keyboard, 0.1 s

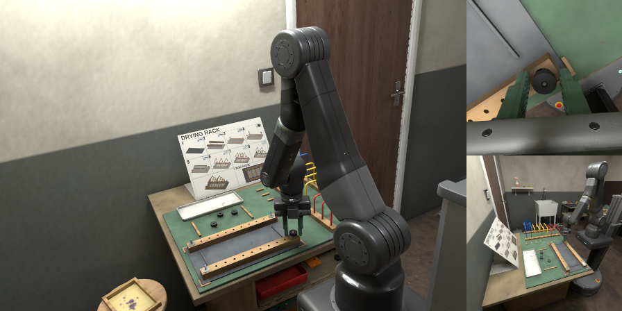R 131 635 880, 0 100 0, 100 0 -10, 33. Base. Camera 690, -4 37 93, 99 10 0

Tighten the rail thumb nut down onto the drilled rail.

> f1 s1 q10 x33
